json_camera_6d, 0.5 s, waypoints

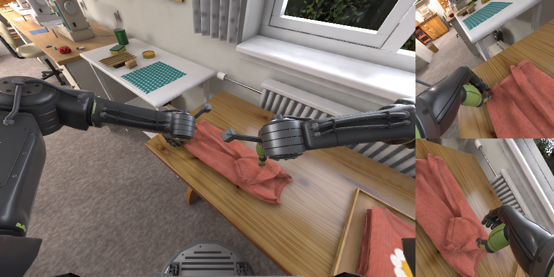R 169 56 499, 11 68 73, 27 -73 63, 37, tips 15 21 124, 21 72 125, 4 72 125, -12 72 121, -28 75 109. L -95 6 641, 17 53 83, 69 54 -48, 0, tips 16 -39 125, 21 -54 127, 5 -50 126, -13 -47 122, -28 -49 109. Base. Head 0 49. Camera 510, 0 -66 -75
{"right": {"position": [0.169, 0.056, 0.499], "rotation": [-0.956, -0.126, 0.266, 0.272, -0.726, 0.632], "gripper": 0.037, "thumb": [0.015, 0.021, 0.124], "index": [0.021, 0.072, 0.125], "middle": [0.004, 0.072, 0.125], "ring": [-0.012, 0.072, 0.121], "little": [-0.028, 0.075, 0.109]}, "left": {"position": [-0.095, 0.006, 0.641], "rotation": [0.707, -0.653, 0.271, 0.686, 0.543, -0.484], "gripper": 0.000, "thumb": [0.016, -0.039, 0.125], "index": [0.021, -0.054, 0.127], "middle": [0.005, -0.050, 0.126], "ring": [-0.013, -0.047, 0.122], "little": [-0.028, -0.049, 0.109]}, "base": [0.000, 0.000, 0.000], "head": [-0.002, 0.851]}

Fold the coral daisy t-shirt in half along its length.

{"right": {"position": [0.146, 0.088, 0.492], "rotation": [-0.911, -0.190, 0.366, 0.389, -0.690, 0.611], "gripper": 0.037, "thumb": [0.016, 0.020, 0.124], "index": [0.021, 0.073, 0.125], "middle": [0.004, 0.072, 0.125], "ring": [-0.012, 0.072, 0.121], "little": [-0.028, 0.075, 0.109]}, "left": {"position": [-0.095, 0.006, 0.641], "rotation": [0.707, -0.653, 0.271, 0.686, 0.542, -0.485], "gripper": 0.000, "thumb": [0.017, -0.060, 0.116], "index": [0.020, -0.037, 0.120], "middle": [0.005, -0.044, 0.122], "ring": [-0.013, -0.047, 0.122], "little": [-0.028, -0.050, 0.109]}, "base": [0.000, 0.000, 0.000], "head": [-0.002, 0.851]}
